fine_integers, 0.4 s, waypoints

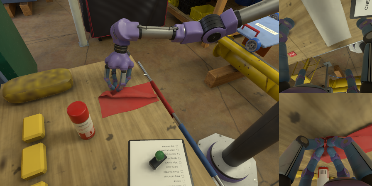R 767 -494 22, 26 24 -93, -1 97 25, 16, tips 0 -17 178, 16 0 178, 0 19 179, -19 0 179. L 756 277 177, -2 13 -99, 24 -96 -13, 195, tips 0 110 179, 110 0 179, 0 -110 179, -110 0 179. Camera 940 45 616, -33 -57 -75, -89 46 4
76682,-49355,2174,364,28520,3593,1581,0,-1680,17767,1635,48,17844,33,1861,17916,-1865,-43,17921,75554,27713,17694,-29881,-3689,52,19540,0,10976,17882,10986,2,17877,-3,-10985,17878,-10986,3,17877

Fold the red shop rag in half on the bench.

76589,-49261,1843,396,28553,3654,161,0,-1069,17915,925,-10,17891,34,939,17931,-997,-41,17930,75565,27719,17675,-29879,-3689,58,19540,0,10979,17881,10987,2,17877,-3,-10987,17877,-10987,3,17877
